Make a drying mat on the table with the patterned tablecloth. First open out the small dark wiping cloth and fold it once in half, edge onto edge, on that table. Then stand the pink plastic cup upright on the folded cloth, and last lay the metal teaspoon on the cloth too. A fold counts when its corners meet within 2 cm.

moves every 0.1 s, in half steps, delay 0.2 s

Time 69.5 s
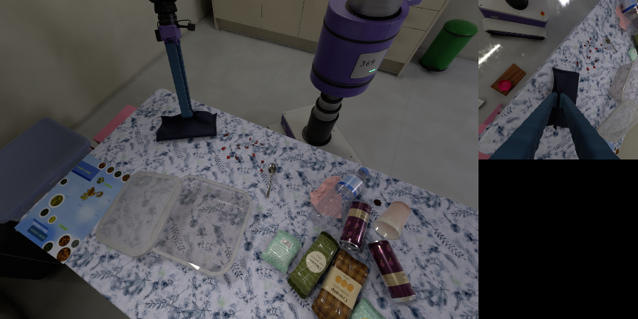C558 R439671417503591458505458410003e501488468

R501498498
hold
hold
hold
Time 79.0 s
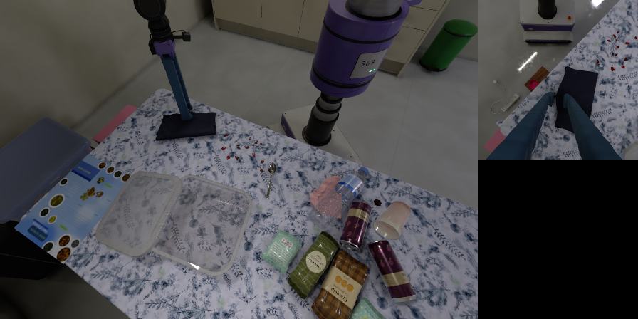C558 R436677423501600493513493401035e503489449

hold
hold
hold
hold
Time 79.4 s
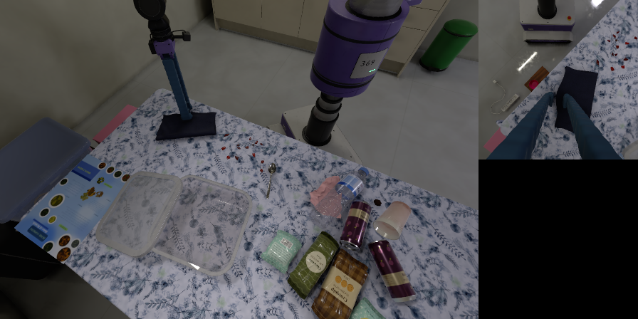C558 R436677423501600493513493401035e504489449

R502500501
R502500501
R500500500
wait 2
R502500494500500500491
R502500490500500500484
R503500488
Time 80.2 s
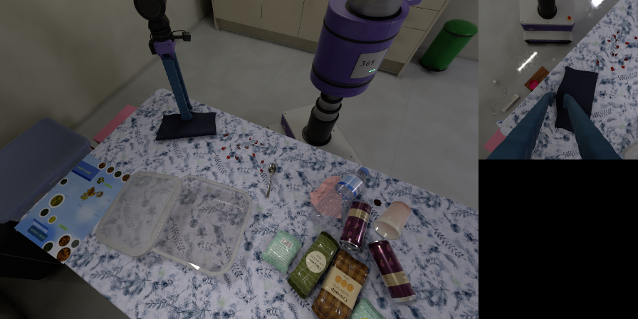C558 R436677423501600493513493401034e504489449

R503500488500500500494
R501500487
R500500489500500500497
hold
